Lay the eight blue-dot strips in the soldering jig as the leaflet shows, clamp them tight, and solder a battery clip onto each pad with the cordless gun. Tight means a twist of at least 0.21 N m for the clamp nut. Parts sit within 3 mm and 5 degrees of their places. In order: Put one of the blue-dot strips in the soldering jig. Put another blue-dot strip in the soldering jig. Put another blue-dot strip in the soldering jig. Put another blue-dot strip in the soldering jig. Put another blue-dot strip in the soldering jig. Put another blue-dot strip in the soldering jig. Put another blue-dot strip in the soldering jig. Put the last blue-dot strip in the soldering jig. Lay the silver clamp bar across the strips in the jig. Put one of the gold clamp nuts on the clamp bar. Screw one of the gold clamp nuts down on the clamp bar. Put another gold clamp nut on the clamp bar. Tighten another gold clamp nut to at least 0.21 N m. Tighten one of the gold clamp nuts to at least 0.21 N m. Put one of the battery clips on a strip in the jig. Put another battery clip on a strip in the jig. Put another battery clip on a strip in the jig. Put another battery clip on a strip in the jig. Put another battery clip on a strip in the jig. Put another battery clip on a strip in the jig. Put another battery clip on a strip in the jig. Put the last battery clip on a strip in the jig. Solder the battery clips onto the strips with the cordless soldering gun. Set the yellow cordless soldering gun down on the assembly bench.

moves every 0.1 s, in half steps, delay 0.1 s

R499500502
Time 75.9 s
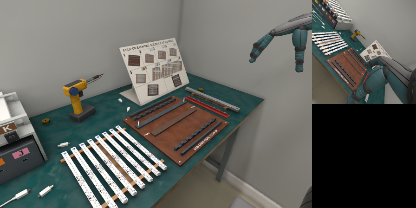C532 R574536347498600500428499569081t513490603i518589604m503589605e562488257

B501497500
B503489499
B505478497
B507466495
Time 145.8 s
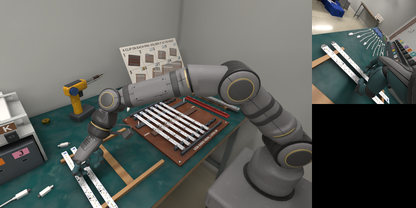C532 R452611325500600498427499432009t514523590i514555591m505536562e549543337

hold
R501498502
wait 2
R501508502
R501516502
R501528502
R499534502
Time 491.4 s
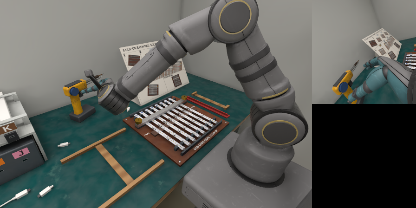C532 R446573385416530544547501588080t512493604i518586605m503586605e537510339

hold
hold
hold
hold
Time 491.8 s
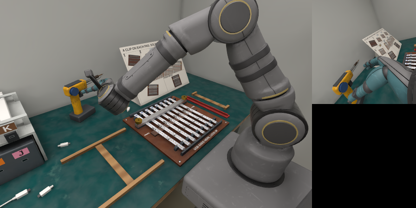C532 R446573385416530544547501588080t512493604i518586605m503586605e537510339

done
